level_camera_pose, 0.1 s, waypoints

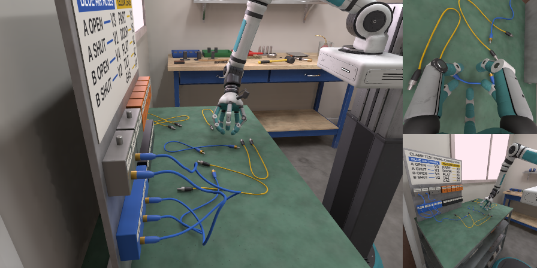R 109 440 926, -11 74 -66, -90 20 38, 50, tips 0 -33 146, 32 -10 147, 19 26 147, -20 27 147, -32 -10 147. Base. Camera 520, 0 45 90, 100 -1 0
R527610482489574434410520538050t500500500i500500500m500500500r500500500l500500500 B500500500

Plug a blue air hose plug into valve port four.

R529609481508574434403520511051t500501500m500501500
